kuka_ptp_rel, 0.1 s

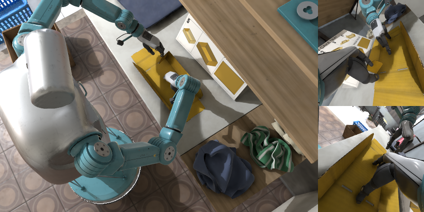R joints 48 13 -40 79 64 -81 -54, 499 -39 810, 1 0 -100, -1 100 0, 77, tips 15 -17 120, 15 108 123, 6 44 74. L joints 88 49 -106 100 87 -16 -11, 525 122 858, 14 -22 -97, -52 82 -26, 19, tips 15 -23 124, 15 -70 125, 6 -44 74. Torso joints 280. Base. Camera 173 -546 2155, 16 32 -93, 83 -55 -5

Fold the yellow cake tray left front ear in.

R: PTP_REL {A1 0.00, A2 -0.02, A3 -0.03, A4 0.06, A5 -0.04, A6 -0.01, A7 0.07}
R: GRIP(62.8)
L: PTP_REL {A1 -1.06, A2 1.51, A3 2.35, A4 0.06, A5 6.04, A6 -2.23, A7 -7.83}
L: GRIP(18.7)
